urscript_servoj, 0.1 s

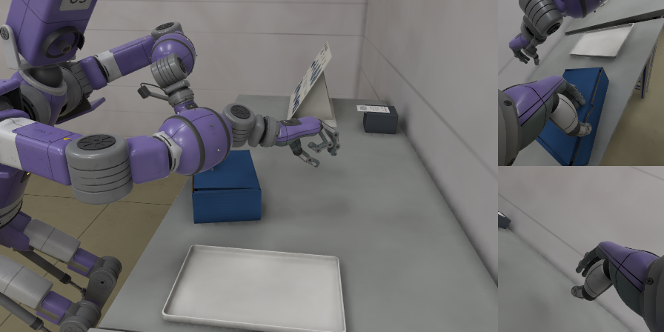R joints 124 35 -88 86 23 -40 70, 764 -78 937, 60 15 -79, 76 19 62, 29, tips 15 25 124, 23 69 125, 6 69 126, -10 40 66. L joints 148 37 -101 125 80 -63 56, 455 11 886, -8 7 -99, -79 60 11, 41, tips 15 -19 124, 24 -74 125, 6 -75 125, -10 -40 66. Torso joints 262. Base. Camera 619 -945 1300, -2 91 -41, 100 3 1
servoj([2.1713, 0.6081, -1.5294, 1.4996, 0.4081, -0.6988, 1.2165]) # right
rq_move(178) # right
set_thumb([0.015, 0.025, 0.124]) # right
set_index([0.023, 0.069, 0.125]) # right
set_middle([0.006, 0.069, 0.126]) # right
set_ring([-0.010, 0.040, 0.066]) # right
servoj([2.5845, 0.6371, -1.7674, 2.1737, 1.3916, -1.0973, 0.9791]) # left
rq_move(146) # left
set_thumb([0.015, -0.019, 0.124]) # left
set_index([0.024, -0.074, 0.125]) # left
set_middle([0.006, -0.075, 0.125]) # left
set_ring([-0.010, -0.040, 0.066]) # left
set_torso([0.262])
set_base([0.000, 0.000, 0.0000])

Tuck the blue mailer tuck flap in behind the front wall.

set_index([0.024, 0.068, 0.126]) # right
set_middle([0.006, 0.068, 0.125]) # right
set_ring([-0.009, 0.040, 0.066]) # right
servoj([2.5643, 0.6349, -1.7788, 2.1826, 1.3577, -1.0902, 0.9965]) # left
set_index([0.024, -0.075, 0.125]) # left
